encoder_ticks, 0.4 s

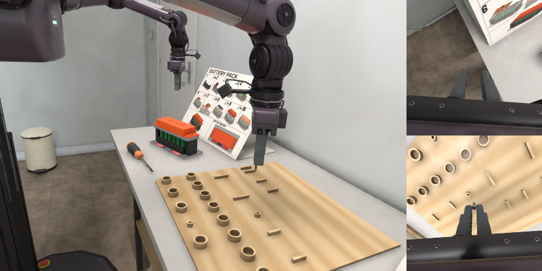R joints 92 42 -110 53 -75 12 -53, 595 -399 145, 1 0 -100, 41 91 0, 7. L joints 107 48 -124 82 -70 14 -78, 540 338 172, 0 0 -100, -37 -93 0, 23. Torso joints 842. Base. Camera 326 -893 389, 26 91 -34, 97 -26 5
3093,2522,801,2652,1191,2182,1442,7,3265,2595,638,2987,1249,2206,1157,23,842,0,0,2048

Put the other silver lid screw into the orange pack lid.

3153,2502,756,2886,1219,2163,1809,0,3264,2595,636,2986,1252,2206,1157,23,843,0,0,2048
